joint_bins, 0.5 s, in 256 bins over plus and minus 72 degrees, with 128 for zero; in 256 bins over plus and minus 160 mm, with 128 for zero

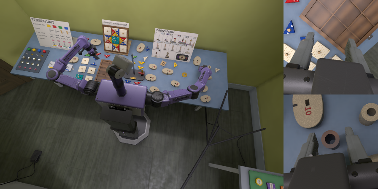R joints 79 71 72 50 -36 -30 -33, 608 -672 53, 70 -6 -71, -9 -100 0, 51. L joints 165 84 26 115 -40 -102 1, 440 356 243, 13 -22 -97, -86 -52 0, 58. Torso joints 743. Base. Camera -281 -205 1331, 35 7 -93, 18 -98 -1

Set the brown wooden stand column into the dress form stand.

138 133 123 135 118 125 138 0 128 129 128 128 128 127 128 158 128 128 128 128
